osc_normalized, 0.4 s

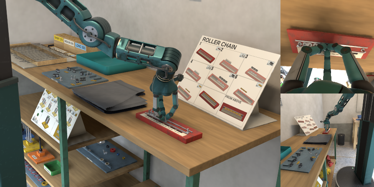R 283 -461 41, 9 -4 -100, -71 -70 -4, 3, tips 0 -11 152, 8 4 152, -9 5 153. Base. Camera -835 -966 551, 83 45 -33, 49 -87 3

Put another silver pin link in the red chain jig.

[0.010, -0.004, -0.001, 0.049, 0.106, 0.003, 1.00, 0.000, 0.000, 0.000, 0.000, 0.000, 0.000, 0.000, 0.000, 0.000, 0.000, 0.000, 0.000]
